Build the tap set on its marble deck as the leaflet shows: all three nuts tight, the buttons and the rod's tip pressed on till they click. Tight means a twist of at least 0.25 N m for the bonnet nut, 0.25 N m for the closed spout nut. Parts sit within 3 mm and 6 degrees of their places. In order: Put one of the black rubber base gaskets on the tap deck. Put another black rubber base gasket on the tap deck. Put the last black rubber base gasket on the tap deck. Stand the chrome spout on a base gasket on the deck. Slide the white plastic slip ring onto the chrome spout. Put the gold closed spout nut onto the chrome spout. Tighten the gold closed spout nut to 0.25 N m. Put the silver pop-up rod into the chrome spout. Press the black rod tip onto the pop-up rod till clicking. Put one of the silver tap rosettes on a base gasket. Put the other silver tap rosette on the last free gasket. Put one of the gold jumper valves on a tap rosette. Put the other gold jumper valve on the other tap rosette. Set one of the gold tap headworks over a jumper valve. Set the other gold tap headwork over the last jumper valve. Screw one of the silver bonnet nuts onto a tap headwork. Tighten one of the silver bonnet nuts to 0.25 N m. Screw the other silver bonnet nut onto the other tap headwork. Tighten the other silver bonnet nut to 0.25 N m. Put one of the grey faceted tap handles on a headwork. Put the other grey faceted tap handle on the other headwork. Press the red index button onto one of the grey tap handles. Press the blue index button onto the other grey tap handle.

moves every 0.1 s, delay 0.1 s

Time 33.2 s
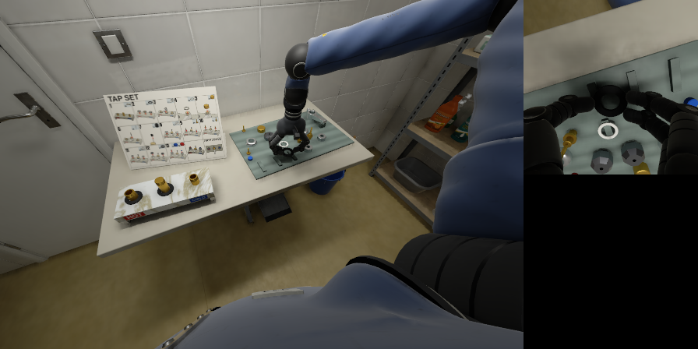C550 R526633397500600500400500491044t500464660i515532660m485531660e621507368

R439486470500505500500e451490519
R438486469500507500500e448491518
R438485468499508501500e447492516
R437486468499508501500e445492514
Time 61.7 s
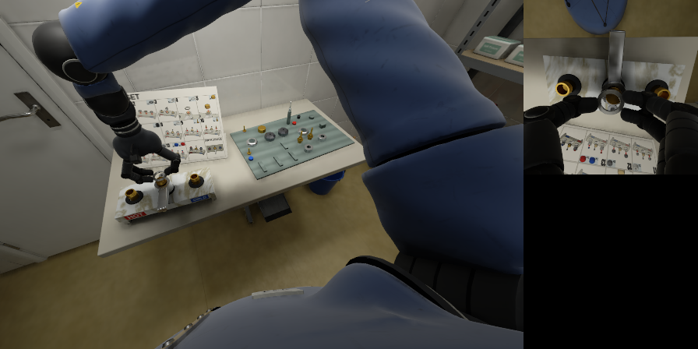C550 R417612346501600500406501467033t500470659i515526660m485526660e516491373

hold
hold
R499500499
R499502498
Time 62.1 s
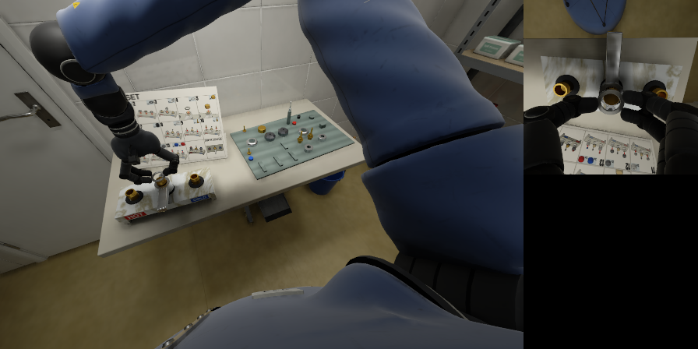C550 R417612346500600499406500467033t500470659i515526660m485526660e515491373

R499504498499500500500
R499505499
R499505499499500500500
R499505499
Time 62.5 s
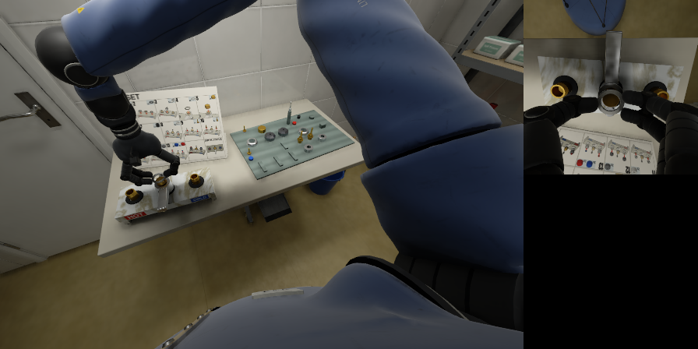C550 R416614346500600498406500467033t500470659i515526660m485526660e515493374

R499505499
R499505499
R499505498
R500505498
